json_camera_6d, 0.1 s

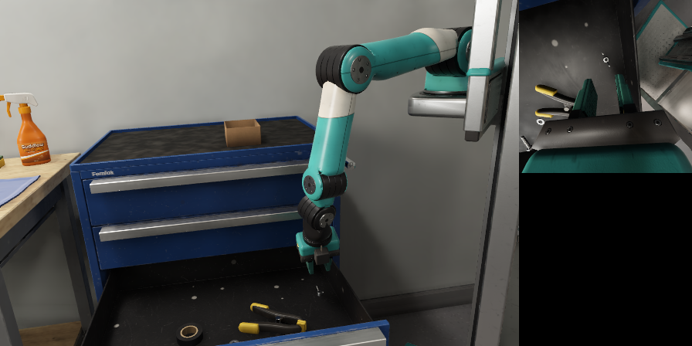R 149 232 982, 11 78 61, 98 -18 5, 32. Camera 639, -5 -95 -30
{"arm": {"position": [0.149, 0.232, 0.982], "rotation": [-0.151, -0.598, 0.787, 0.982, -0.180, 0.052], "gripper": 0.032}}

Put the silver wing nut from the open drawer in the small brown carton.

{"arm": {"position": [0.153, 0.252, 1.001], "rotation": [-0.151, -0.598, 0.787, 0.982, -0.179, 0.052], "gripper": 0.032}}
